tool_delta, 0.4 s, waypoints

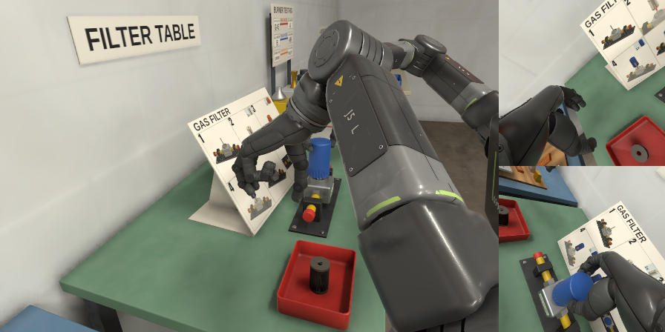R 163 287 732, 0 100 0, -97 0 -23, 46, tips 16 16 124, 24 77 125, 6 78 125, -10 43 56, -22 42 51. L 25 241 430, 0 100 0, 89 0 -46, 60, tips 15 -10 124, 24 -84 125, 7 -84 125, -10 -40 66, -21 -39 60. Base. Camera 459, -2 42 91, 100 5 0

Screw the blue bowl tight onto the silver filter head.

R501496510500500500486t503542486i498478495m499478493r500499500l501500500 L500500500500501500501t499501500i500500500m500500500r500500499l500500500 B500500500
